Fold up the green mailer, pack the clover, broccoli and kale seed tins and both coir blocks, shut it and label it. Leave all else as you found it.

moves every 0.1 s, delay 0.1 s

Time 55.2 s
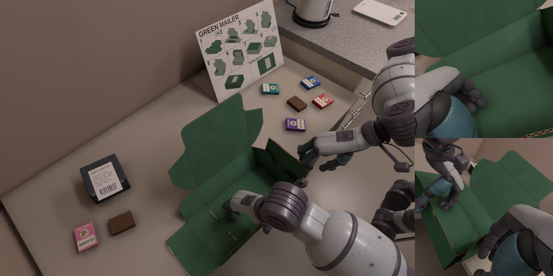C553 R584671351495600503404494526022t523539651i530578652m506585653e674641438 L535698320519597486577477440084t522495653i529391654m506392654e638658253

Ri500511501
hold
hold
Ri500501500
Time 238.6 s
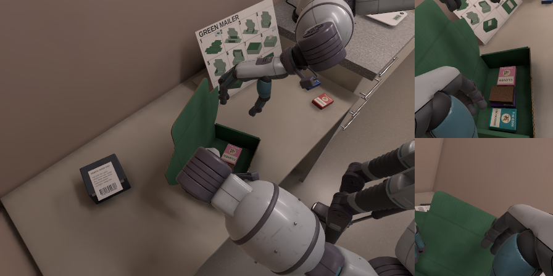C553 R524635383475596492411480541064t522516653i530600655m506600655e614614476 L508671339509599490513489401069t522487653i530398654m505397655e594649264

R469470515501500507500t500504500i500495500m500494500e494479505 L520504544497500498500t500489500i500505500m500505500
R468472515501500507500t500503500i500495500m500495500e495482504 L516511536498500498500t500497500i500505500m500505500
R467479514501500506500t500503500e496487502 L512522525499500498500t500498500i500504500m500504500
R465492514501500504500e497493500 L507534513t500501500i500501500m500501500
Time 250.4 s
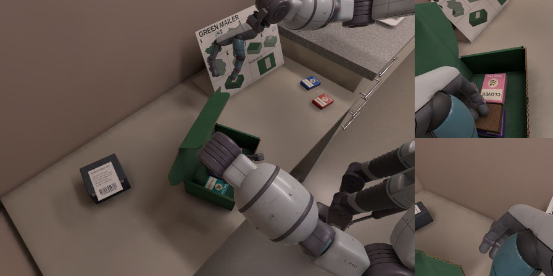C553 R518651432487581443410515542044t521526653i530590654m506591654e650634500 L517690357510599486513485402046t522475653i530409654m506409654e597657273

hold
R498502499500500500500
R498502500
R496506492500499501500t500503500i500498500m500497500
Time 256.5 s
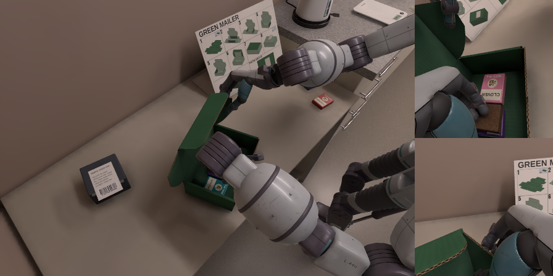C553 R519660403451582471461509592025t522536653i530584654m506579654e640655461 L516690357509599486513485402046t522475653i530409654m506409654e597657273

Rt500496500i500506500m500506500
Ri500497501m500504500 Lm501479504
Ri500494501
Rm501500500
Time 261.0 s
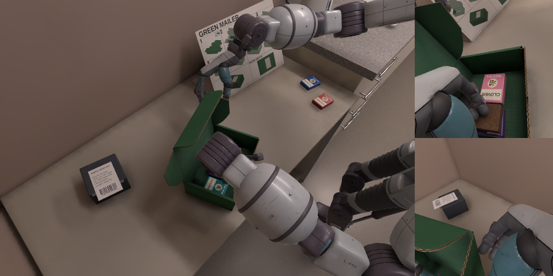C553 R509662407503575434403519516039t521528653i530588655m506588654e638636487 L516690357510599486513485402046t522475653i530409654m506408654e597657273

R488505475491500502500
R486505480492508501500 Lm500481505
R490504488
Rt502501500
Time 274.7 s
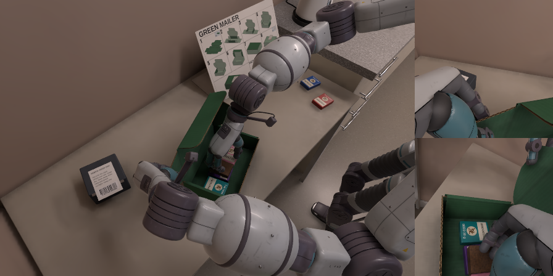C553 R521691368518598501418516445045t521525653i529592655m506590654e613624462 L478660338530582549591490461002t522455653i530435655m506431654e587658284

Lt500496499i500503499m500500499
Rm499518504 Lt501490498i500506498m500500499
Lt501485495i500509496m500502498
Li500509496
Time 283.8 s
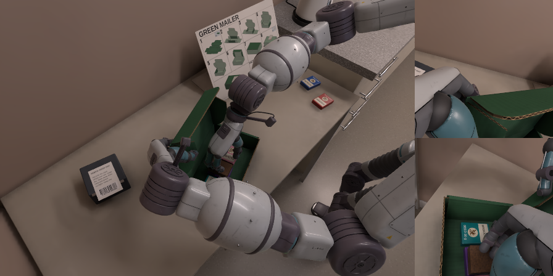C553 R520691368518598501418515445046t521525653i529592655m506592654e613624462 L487662360549567555583482447035t521473653i530416654m506418654e584660293

Li500504500m500505500
Rm501507504 Li500504500m501500500
Li500504500m500499500
Lt501493499i500502499m500502499
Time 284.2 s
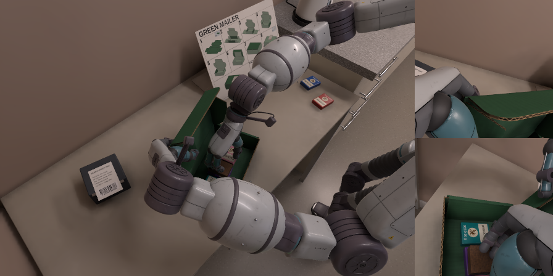C553 R520691368518598501418515445046t521525653i529592655m506591654e613624462 L487663360548567556584482449031t521473653i530421655m506422655e586661293

Lt502484497i499507498m500505499
Lt502476494i499512496m500508497
Lt502478494i499513495m500508497
Rm500508503 Li500513496m500509497
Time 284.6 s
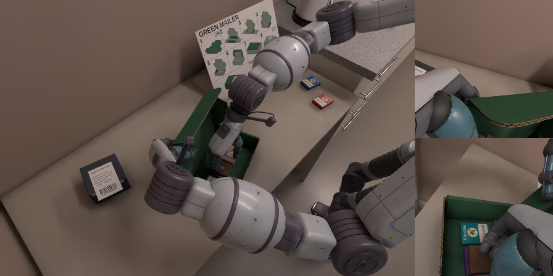C553 R520691368518598501418515445046t521525653i529592655m506591655e613624462 L487663360548567556584482449016t522462652i530425653m506425653e586661293

Lt500492498i500510497
Li500510497m501506498
Rm499507503 Lt499495499i500507498m501505499
hold
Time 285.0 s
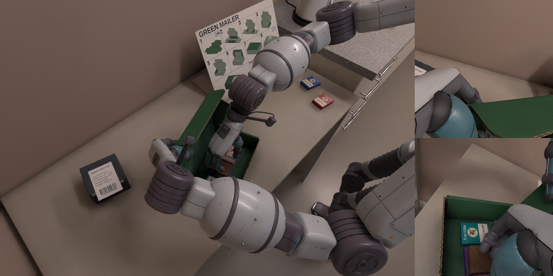C553 R520691368518598501418515445046t521525653i529592655m506592655e613624462 L487663360548567556584482449005t522456651i529431652m506430652e586661293

Lm500505499
Lt499492498i500507498
Lm500505498
Lm500505498
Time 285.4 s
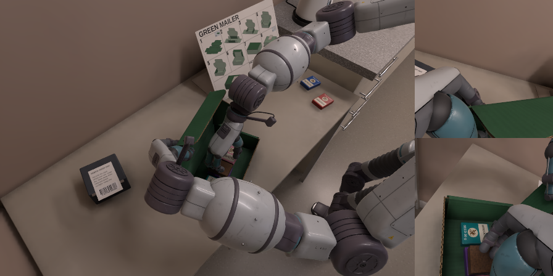C553 R521691368518598501418515445046t521525653i529592655m505591655e613624462 L487663360548567556584482449005t522457651i530432653m506431653e586661293

Rm500507503 Lt499491498
hold
Lm500506498
hold
Rm501507503
L499501499
Lt499490497i500507498m501506497
hold
Lm501507497
Lt499489497
L498502499500502499500t499494499i499504499m500504499
Rm500507503 L495503498500506499500t500499500i500501500m499500500
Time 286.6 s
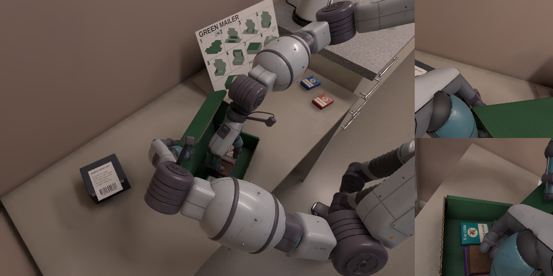C553 R520691368518598501418515445046t521525653i529592655m506591655e613624462 L487662360548567556584482449005t522458652i530433653m506432654e586661293

L493503498500508499500t500500499i500499500m500499500
L494503497t500500499
L497501495500504500500t500500499i500499500m500498500
L500499488499508502500t500501500i500499500m500498500
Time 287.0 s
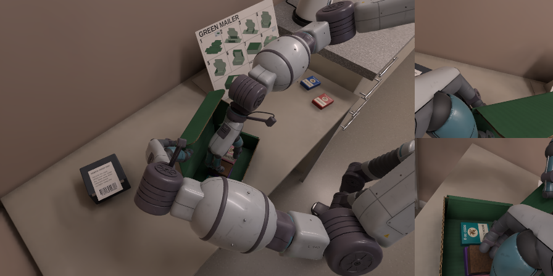C553 R520691368518598501418515445046t521525653i529592655m506591654e613624462 L485663359553567552580482442008t522460652i530431654m506431654e581658293

L498498481497509503500t499503500i500496499m500495500e489489492
Rm499507503 L492497475494504504500t499509501i500489500m500490500e492489488
L489497473492499505500t499514500i499483499m500485500e497490484
L488496470491496507500i499485500m500487500e501490481
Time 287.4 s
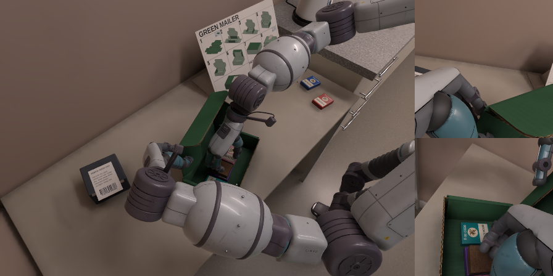C553 R520691368518598501418515445046t521525653i529592655m506591654e613624462 L485662352555571544575482436019t521464652i530425654m506425654e578655290

L490497468493497506500t500505500i500493500
Rm500507503 L495498464496503503500t501499500i500500501
L499500469499506500500t501497501
L499501483500504500500
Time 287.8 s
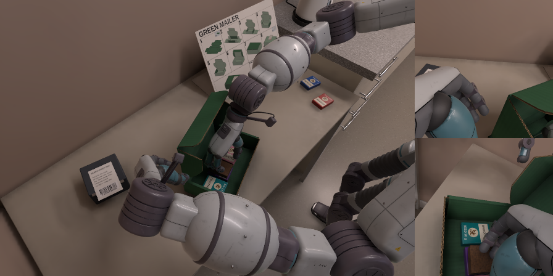C553 R521691368518598501418515445046t521525653i529592655m505592654e613624462 L481661338548579538577482439042t521474653i530411654m506413654e578650282

hold
Rm501507504 Lt500499500
hold
hold
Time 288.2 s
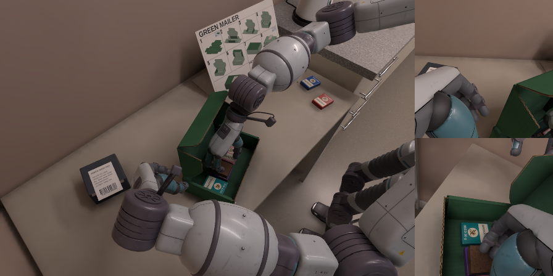C553 R521691368518598501418515445046t521525653i529592655m506591654e613624462 L481661334549579537575483437039t521472653i530413654m506413654e578649280

R501495502t500498500i500501500m500508503 L497504498500498500500
R501480502500501497500t500495500i500504500m500513503 L495507496500496500500
R501468501499503498500t500492500i500508500m500513500 L495508495500496500500
R504464500499504500500t500489500i500510500m500506498e498485512 L496508495500496501500
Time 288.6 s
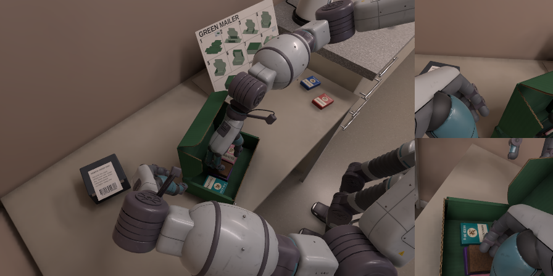C553 R521687369519598501418517445052t521523653i529593655m506599657e612623463 L480662333548579538577482439039t522472653i530413654m506413654e578650280

R516469499497508503500t500489500i500511500m500504497 L497509495499495501500
R527474496494512506500t500489500i500511500m500504498 L497510495499495500500
R532476496493514507500 L497509496499496500500
R530474495494515507500 L497509496500496501500
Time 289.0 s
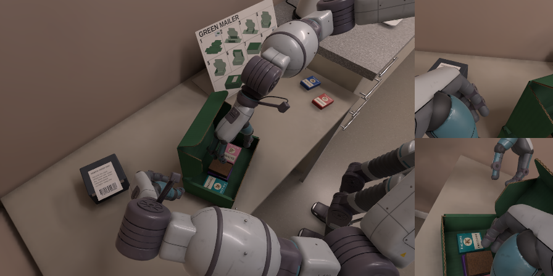C553 R526673368514599495412510454076t521511653i530606655m506607655e615621471 L478665331545579541581483444039t522472653i530413654m506413654e580651280

R521469495496517505500 L496509496500495501500
R512462494497518502500 L496510496499495501500
R505457495498518500500e492492493 L495509496499496501500
R503455495499518499500e486487490 L495509496500496500500
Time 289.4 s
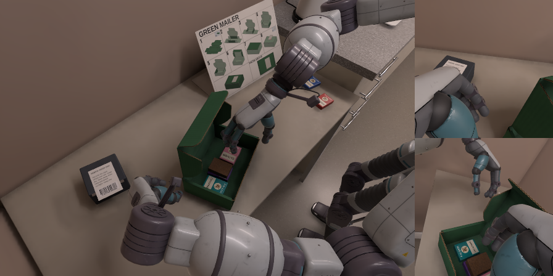C553 R535660366503599486403500477082t521507653i530610655m506609654e620625476 L476668330542580543585483449039t522472653i530413654m506413654e582652280

R502454496499519499500e479473492 L496509496500496500500
R501456496499519499500e473454497 L497510497499496501500
R493458498499518498500e471440499 L495508500499497501500
R484464500499517496500e473438495 L495508502
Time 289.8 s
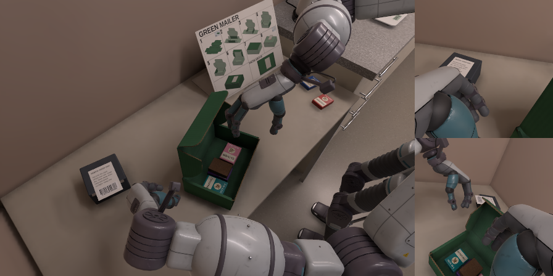C553 R536641364500598482400500504082t521507653i530610655m506609654e613614474 L474672328539580545587484454039t522472653i530413654m506413654e583653280

R471475504497516492500e476438493 L494510503500499500500
R459482506496514490500e478436490 L493509504500498500500
R451487509495514488500e481437486 L493509504
R449488510495513489500e483445481 L494508504500498501500
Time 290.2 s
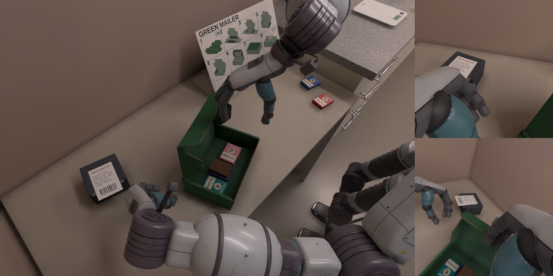C553 R525629365505597478404511527083t521507653i530610655m506609654e602588471 L471675330537580546589484456039t522472653i530413654m506413654e583654282

R450492513496511492500e487467479 L494507504
R453500514497507494500e491490480 L495508504
R463511513498504497500e494504484 L493507506
R474520511 L493508508
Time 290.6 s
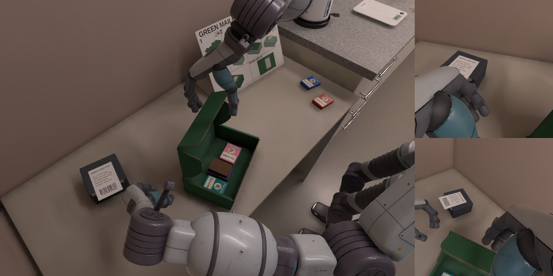C553 R505626370515594471412526540083t521507653i530610655m506610654e596573462 L469678331536581547589485458039t522472653i530413654m506413654e582654284

R488529506 L493508508
R498533502 L494507507
R503535499 L494507507
R503532499e503516501 L494507507
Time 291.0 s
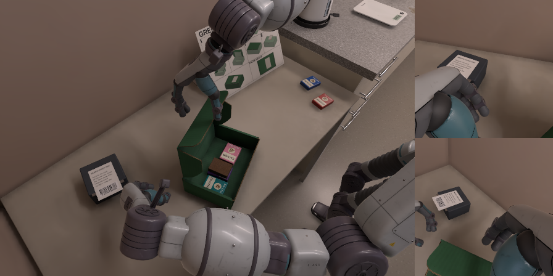C553 R498636373515594470413527541083t521507653i530610655m506610654e596579459 L466682335536581547589484458039t522472653i530413654m506413654e579654287

R502521499 L496505505
hold
hold
hold
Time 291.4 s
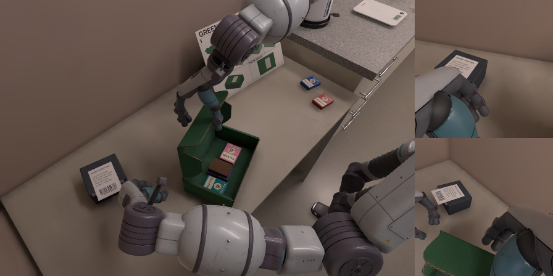C553 R499645372515594470413527541083t521507653i530610655m506610654e597583459 L464683337536581547589485458039t522472653i530413654m506413654e578654289

hold
R500501500
R501500500 L501500500
hold
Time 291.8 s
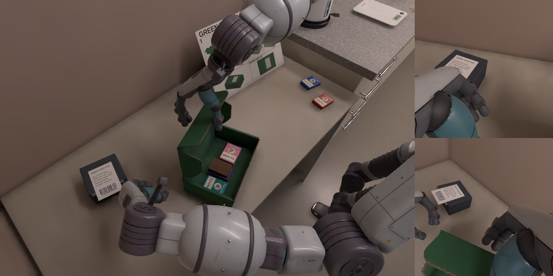C553 R499645372515594470413526541083t521507653i530610655m506610654e597583459 L464683337536581547589485458039t522472653i530413654m506413654e578654289

hold
hold
hold
R511502495500499501500 Lt500497500i500503500m500503500
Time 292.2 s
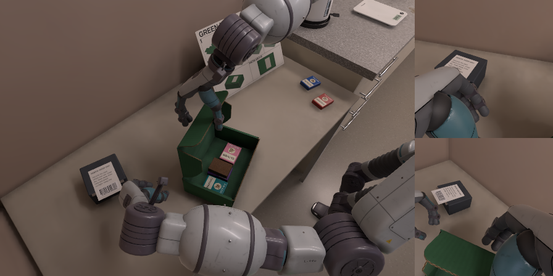C553 R499645372515594470413526541083t521507653i530610655m506610654e597583460 L464683337536581547589485458039t522472653i530413654m506413654e578654289

R523503490 Lt500495500i500504500m500504500
R529504488501500502500 Li500504500
R529505488502500503500e503500509 L502500503t500496500i500504500m500504500
R528509488502500504500e503501507 L508504518t500496500i500504500m500504500
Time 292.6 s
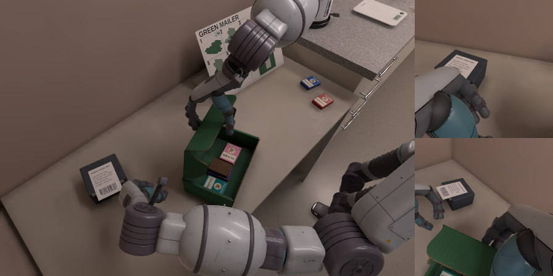C553 R508646368512595471412523541083t521507653i530610655m506610654e598584463 L464683337536581547589485458030t522467653i530417654m506416654e578654289

R526512489502500504500e505514505 L516510536i500504500m500504500
R525515489503499505500e507527502 L520511546t500496500i500504500m500504500
R524519489503499506500e508535500 L521511547t500496500i500504500m500504500
R521522490503500507500e509538498 L523508545t500496500i500504500m500504500
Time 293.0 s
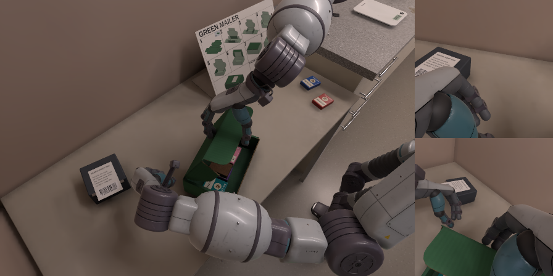C553 R519651364504597475410515541083t521507653i530610655m506610654e600590465 L471687351536581547590484458021t522463653i530422654m506421654e583659293

R517524491503500507500m499499500e510541496 L526508543t499496500i500505500m500504500
R512525493504500507500e511540494 L527506542t499496500i500505500m500504500
R509523496504500507500t501502500m499497501e512537494 L526505540t500496500i500505500m500504500
R504516498t501507500i500498500m500498500e508524496 L516503525t500496500i500505500m500504500
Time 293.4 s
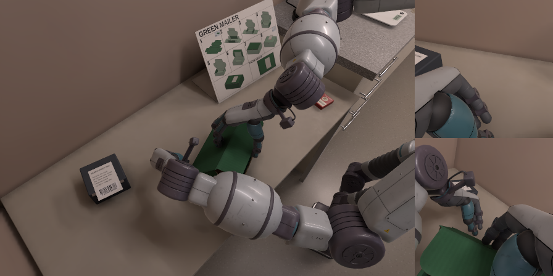C553 R525660361493598480409502541089t520502653i530610655m505613654e604605464 L482690369536581547590484458011t521458653i530427655m506426654e590666299

Rt502510500i500496500m501495500 L506503510t500496500i500505500m500504500
Rt502510501i500495500 Lt500496500i500505500m500504500
Rt503510501i500495500m501492500 Lt500496500i500505500m500504500
Rt503511501i500494500 Lt500496500m500504500
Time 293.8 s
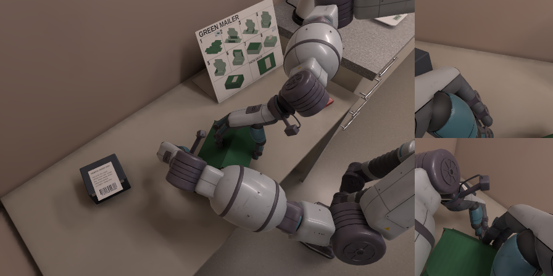C553 R525662361489598482409498542089t519503653i529610654m505615654e606611463 L485691374536581547590484458001t522453653i530433655m506431654e593668301

Rt504512501 L499500500i500501500m500501500
R500504498t503510501i500495501m501493501 L498500499t501491497i500507497m500502499
R500502502498498495500t501504500i500498500m500498500 L497500493500499500500t502479492i499515494m500506497
R499499506496497492500t500499500i500501500m499500500 L495501486500497500500t504468486i499522490m500510495
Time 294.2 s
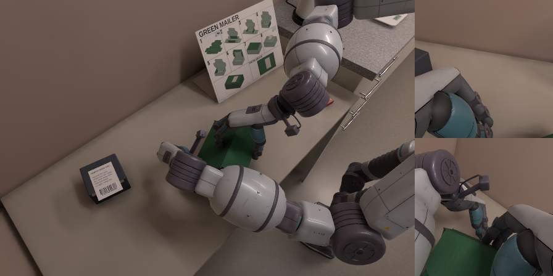C553 R525662361489598482409498541089t519504653i529611654m505616654e606611463 L485691374536581547590484458000t522450653i530436655m506434654e593668301

R497496508495497489500t499499500m499500500 L494501482500497500500t505468485i499523489m500509495
R496494507494499486500t498500500m500501500 L495501482500498500500t505470485
R495494505493500484500t499500500i500501500m500501500 L496500488m501507497
R494495504493500483500t499499500i500502500m500502500e497495495 L499501496500499500500t506470486m501506497
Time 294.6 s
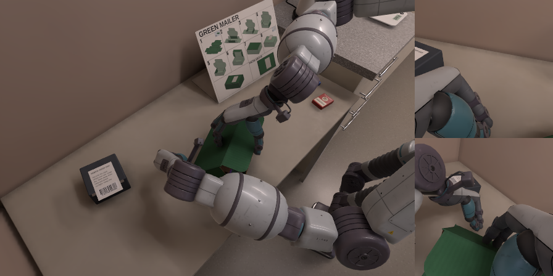C553 R525659363504597476409513538095t520500653i530612654m505618654e607610466 L483691366534581548591484462000t520446652i529436655m505439652e594668298

R496497503495500488500t499497500i500507500m500504500 L500501500
Rt500499501i500508500m500503501
Rt501499501i500507500
R500501500500500499500t502501501i500501501m500500502
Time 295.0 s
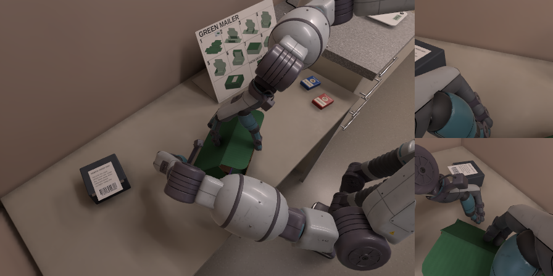C553 R524658364516594471411527537106t520496653i530620654m506624654e606609464 L483691366534581548591484462000t520446652i529436655m506439652e594668298

Ri500498500
Rt501507501i500493501m500496501
R500501500m500496500
R499500501498500497500e498496501
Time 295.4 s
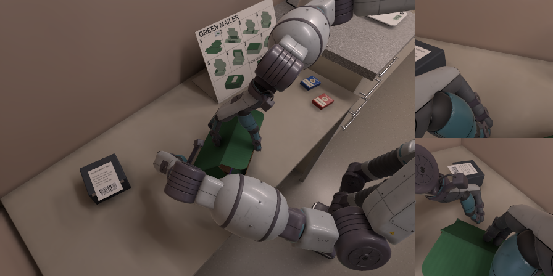C553 R524658364516594471411527537103t521498654i530617655m506624655e606608464 L483691366534581548591485462000t520446652i529436655m505439652e594668298

R499498502496500491500m500495500e495487501
R499497504495499486500e492479501
R499496504494499484500e492477500
R499497504494500486500i500498500e494483499
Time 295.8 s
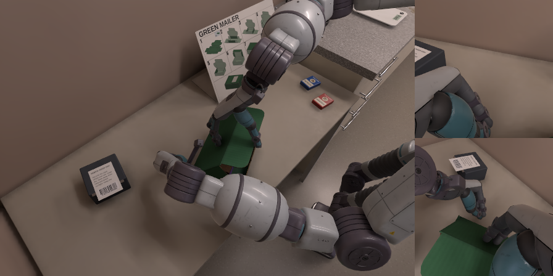C553 R524656364527590467414538534105t522496653i530617655m507626654e604603465 L483691366534581548591485462000t520446652i529436655m505439652e594668298

Ri500497500m499493501e497492499
Rt500509501i500497500
Rt500511501i500496500
hold
R500505502500501499500t499513502i499496501m498491501 L501500500
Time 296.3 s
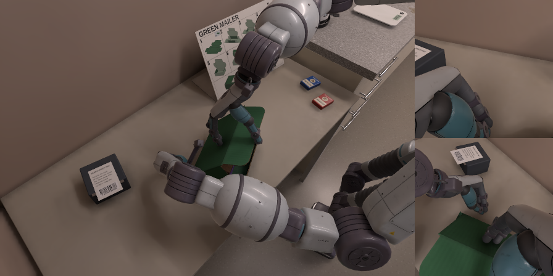C553 R524655365534587464417546533106t522495653i530616655m507628654e602598465 L483691366534581548591484462000t520446652i529436655m505439652e594668298

R498511504501500502500t499513502i499496501 L505500499
R496516505502500505500t499515502i499495501m498490501 L509500498
R495520506503501506500t500518502 L509500497500499500500
R495523507503501507500t499519502i500497500 L506501498
